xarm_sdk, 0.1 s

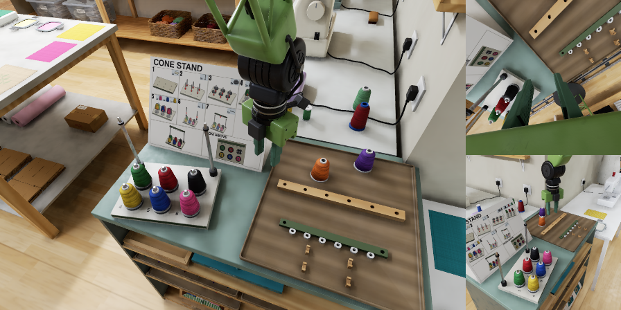R 850 -70 209, 0 0 -100, -31 -95 0, 38. Camera 449 -235 683, 58 37 -73, 49 -87 -6
arm.set_servo_cartesian([849.9, -69.9, 208.6, 180.0, 0.1, -18.2])
arm.set_gripper_position(311)

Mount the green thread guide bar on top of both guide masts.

arm.set_servo_cartesian([847.0, -98.0, 192.6, 180.0, 0.1, -26.7])
